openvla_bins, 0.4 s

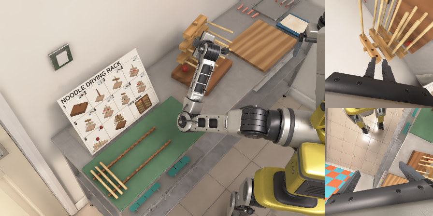R 544 -193 1143, 0 59 81, -99 -14 10, 110. L 158 -293 1392, -13 -38 91, -40 86 31, 19. Base. Camera 1253, 0 -59 -81

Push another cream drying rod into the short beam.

128 128 128 128 128 128 255 84 183 100 108 118 141 44 128 128 128
